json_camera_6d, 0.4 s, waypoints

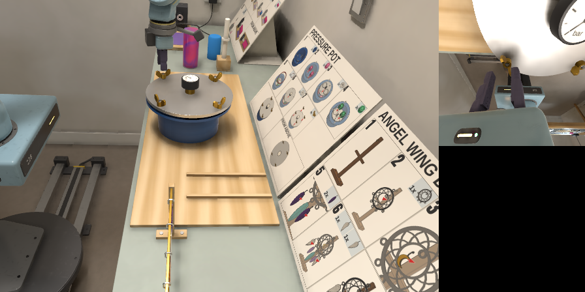R -150 -217 903, -9 79 61, 33 60 -73, 30. Base. Camera 549, 8 -79 -60
{"arm": {"position": [-0.150, -0.217, 0.903], "rotation": [0.939, -0.138, 0.315, 0.333, 0.597, -0.730], "gripper": 0.030}, "base": [0.000, 0.000, 0.000]}

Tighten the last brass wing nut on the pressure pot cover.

{"arm": {"position": [-0.150, -0.217, 0.902], "rotation": [0.384, -0.537, 0.751, 0.920, 0.296, -0.258], "gripper": 0.030}, "base": [0.000, 0.000, 0.000]}
